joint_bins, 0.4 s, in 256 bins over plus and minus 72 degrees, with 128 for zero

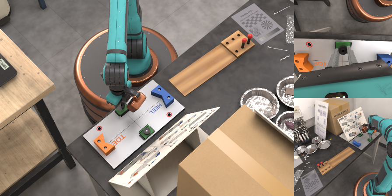R joints 61 -10 120 0 70 -60, 288 -419 62, -1 0 -100, 2 100 0, 25. Camera 861 -1051 1528, -29 42 -86, 85 52 -4

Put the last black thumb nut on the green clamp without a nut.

128 128 129 129 126 127 0
